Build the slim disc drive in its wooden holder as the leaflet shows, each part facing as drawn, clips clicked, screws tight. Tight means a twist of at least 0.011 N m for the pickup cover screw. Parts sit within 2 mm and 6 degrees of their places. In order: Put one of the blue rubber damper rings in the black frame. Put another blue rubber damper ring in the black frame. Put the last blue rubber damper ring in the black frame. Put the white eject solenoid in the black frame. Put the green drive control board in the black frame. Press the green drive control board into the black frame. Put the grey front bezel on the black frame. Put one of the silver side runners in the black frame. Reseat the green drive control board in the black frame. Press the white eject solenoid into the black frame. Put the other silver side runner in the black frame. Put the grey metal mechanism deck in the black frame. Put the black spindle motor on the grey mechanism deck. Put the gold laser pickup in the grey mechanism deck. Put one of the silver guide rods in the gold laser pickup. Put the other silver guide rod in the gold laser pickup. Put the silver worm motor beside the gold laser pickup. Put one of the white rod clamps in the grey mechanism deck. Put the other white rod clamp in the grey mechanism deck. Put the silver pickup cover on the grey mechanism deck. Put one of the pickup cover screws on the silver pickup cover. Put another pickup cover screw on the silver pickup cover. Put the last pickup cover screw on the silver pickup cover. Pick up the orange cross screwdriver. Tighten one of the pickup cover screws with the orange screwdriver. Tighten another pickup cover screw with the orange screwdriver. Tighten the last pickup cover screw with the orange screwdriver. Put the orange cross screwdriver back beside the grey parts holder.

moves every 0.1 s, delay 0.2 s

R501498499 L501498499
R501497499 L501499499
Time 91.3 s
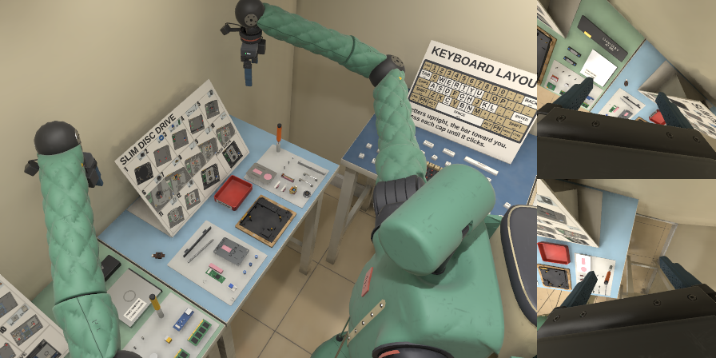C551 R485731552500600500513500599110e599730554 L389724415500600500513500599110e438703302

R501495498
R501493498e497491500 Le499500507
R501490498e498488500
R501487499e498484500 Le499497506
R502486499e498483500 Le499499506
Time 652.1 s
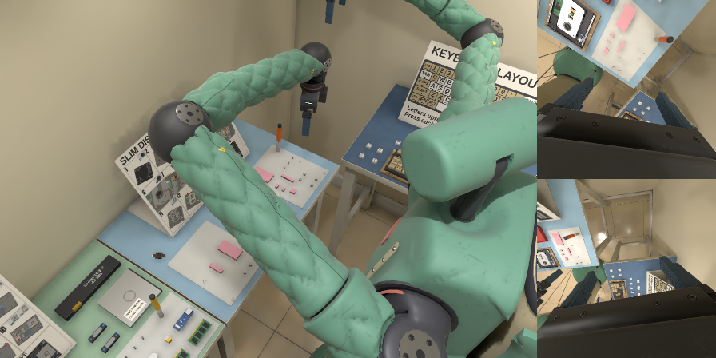C551 R551691577500600500543500590110e659691543 L529731497500600500518500598110e460644395

hold
hold
hold
hold
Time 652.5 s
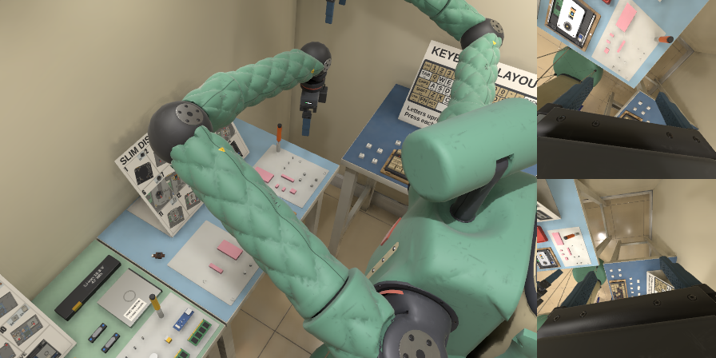C551 R551691577500600500543500590110e659691543 L529731497500600500518500598110e460644395

hold
hold
hold
hold
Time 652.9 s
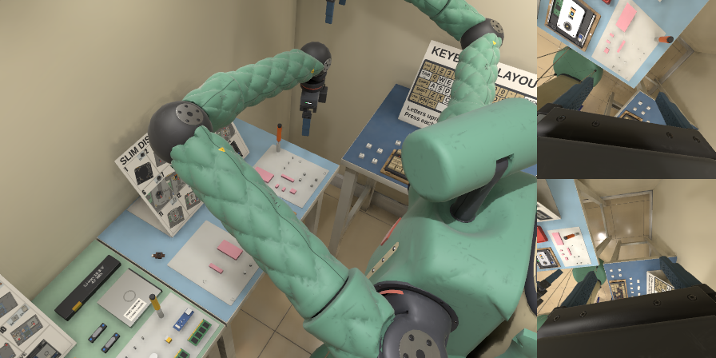C551 R551691577500600500543500590110e659691543 L529731497500600500518500598110e460644395

done
